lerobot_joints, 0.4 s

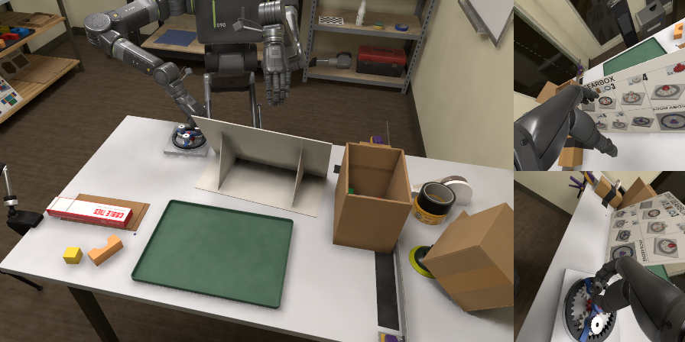R joints 83 55 -101 111 71 -38 6, 450 -158 66, 1 -3 -100, 58 82 -2, 16, tips 15 31 124, 24 63 125, 6 62 125, -9 41 57, -21 41 52. L joints 70 -1 -22 79 10 -107 23, 621 82 305, 0 0 -100, -100 0 0, 96, tips 15 12 123, 21 -106 124, 4 -106 125, -13 -107 122, -28 -104 102. Torso joints 258. Base. Camera 1589 -77 871, -73 10 -67, 11 99 2
{"right_j1.pos": 82.9, "right_j2.pos": 55.2, "right_j3.pos": -100.9, "right_j4.pos": 110.7, "right_j5.pos": 71.5, "right_j6.pos": -37.7, "right_j7.pos": 5.7, "right_grip.pos": 17, "right_thumb_x.pos": 15.3, "right_thumb_y.pos": 31.4, "right_thumb_z.pos": 123.5, "right_index_x.pos": 23.7, "right_index_y.pos": 63.2, "right_index_z.pos": 125.0, "right_middle_x.pos": 6.3, "right_middle_y.pos": 62.0, "right_middle_z.pos": 125.0, "right_ring_x.pos": -9.5, "right_ring_y.pos": 40.9, "right_ring_z.pos": 57.0, "right_little_x.pos": -21.3, "right_little_y.pos": 40.9, "right_little_z.pos": 51.5, "left_j1.pos": 70.4, "left_j2.pos": -1.0, "left_j3.pos": -22.0, "left_j4.pos": 79.2, "left_j5.pos": 10.3, "left_j6.pos": -106.8, "left_j7.pos": 23.0, "left_grip.pos": 100, "left_thumb_x.pos": 15.0, "left_thumb_y.pos": 12.0, "left_thumb_z.pos": 123.1, "left_index_x.pos": 21.1, "left_index_y.pos": -105.7, "left_index_z.pos": 124.2, "left_middle_x.pos": 4.0, "left_middle_y.pos": -106.2, "left_middle_z.pos": 125.3, "left_ring_x.pos": -12.5, "left_ring_y.pos": -106.9, "left_ring_z.pos": 121.5, "left_little_x.pos": -28.1, "left_little_y.pos": -104.4, "left_little_z.pos": 102.2, "t1.pos": 258.5, "forward.pos": 0.0, "left.pos": 0.0, "turn_left.pos": 0.0}

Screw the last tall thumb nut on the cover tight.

{"right_j1.pos": 71.6, "right_j2.pos": 49.6, "right_j3.pos": -90.6, "right_j4.pos": 120.8, "right_j5.pos": 32.6, "right_j6.pos": -70.5, "right_j7.pos": 75.9, "right_grip.pos": 1, "right_thumb_x.pos": 17.1, "right_thumb_y.pos": 46.1, "right_thumb_z.pos": 119.2, "right_index_x.pos": 22.1, "right_index_y.pos": 54.7, "right_index_z.pos": 122.7, "right_middle_x.pos": 6.3, "right_middle_y.pos": 52.9, "right_middle_z.pos": 122.0, "right_ring_x.pos": -10.4, "right_ring_y.pos": 42.8, "right_ring_z.pos": 55.6, "right_little_x.pos": -21.2, "right_little_y.pos": 41.7, "right_little_z.pos": 50.6, "left_j1.pos": 70.4, "left_j2.pos": -1.0, "left_j3.pos": -22.0, "left_j4.pos": 79.2, "left_j5.pos": 10.3, "left_j6.pos": -106.8, "left_j7.pos": 23.0, "left_grip.pos": 100, "left_thumb_x.pos": 15.0, "left_thumb_y.pos": 12.0, "left_thumb_z.pos": 123.1, "left_index_x.pos": 21.1, "left_index_y.pos": -105.6, "left_index_z.pos": 124.2, "left_middle_x.pos": 4.0, "left_middle_y.pos": -106.2, "left_middle_z.pos": 125.3, "left_ring_x.pos": -12.6, "left_ring_y.pos": -106.9, "left_ring_z.pos": 121.5, "left_little_x.pos": -28.1, "left_little_y.pos": -104.4, "left_little_z.pos": 102.2, "t1.pos": 258.4, "forward.pos": -0.1, "left.pos": 0.0, "turn_left.pos": 0.0}
